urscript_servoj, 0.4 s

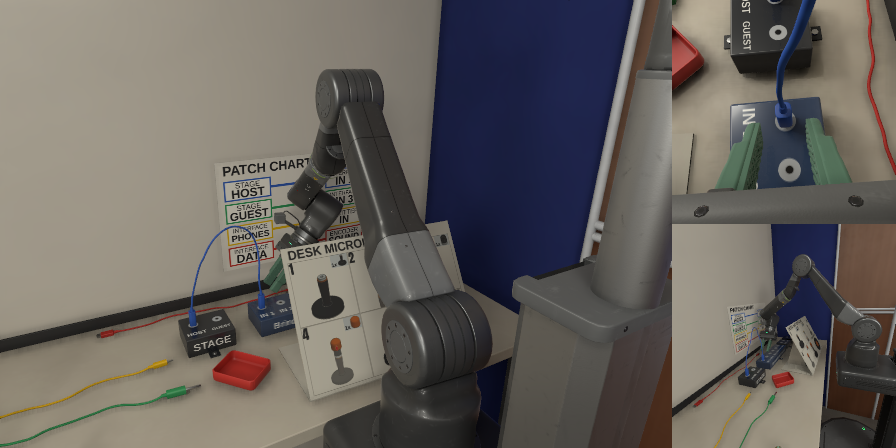R joints 6 52 73 45 67 -119, 603 43 106, 1 65 -76, 100 0 1, 34. Torso joints 539. Base. Camera -358 388 631, 83 -45 -34, -48 -88 1
servoj([0.1005, 0.9077, 1.2792, 0.7801, 1.1653, -2.0688])
rq_move(177)
set_torso([0.539])
set_base([0.000, 0.000, 0.0000])

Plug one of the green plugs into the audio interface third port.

servoj([0.1125, 0.8916, 1.2713, 0.7692, 1.1905, -2.0592])
set_base([0.000, 0.000, 0.0004])
